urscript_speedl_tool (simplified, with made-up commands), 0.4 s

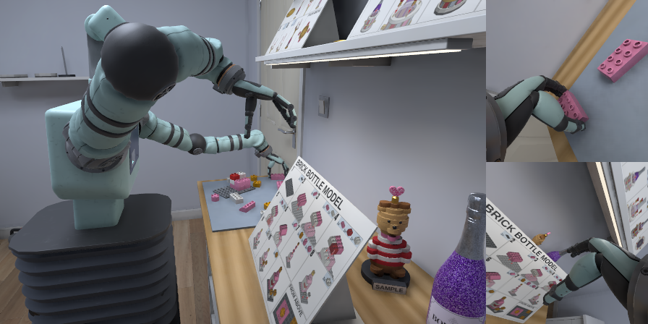R 55 120 643, 21 95 -23, 97 -23 -7, 81, tips 13 -10 103, 18 89 104, 3 89 105. L 154 478 1351, 0 100 0, -100 0 -2, 59, tips 13 -5 105, 18 -77 106, 3 -76 105. Base. Camera 504, 0 29 96, 100 2 0

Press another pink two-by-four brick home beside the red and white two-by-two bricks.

right: speedl(in_tool([0.000, 0.000, 0.000, 0.00, 0.00, 0.00]), a=5)
right: rq_move(0)
right: set_thumb([0.000, 0.000, 0.000])
right: set_index([0.000, 0.000, 0.000])
right: set_middle([0.000, 0.000, 0.000])
left: speedl(in_tool([0.004, -0.001, -0.048, 0.00, 0.00, 0.00]), a=5)
left: rq_move(115)
left: set_thumb([0.001, -0.005, -0.002])
left: set_index([0.000, 0.003, 0.000])
left: set_middle([0.001, 0.002, -0.001])
set_base([0.000, 0.000, 0.000])
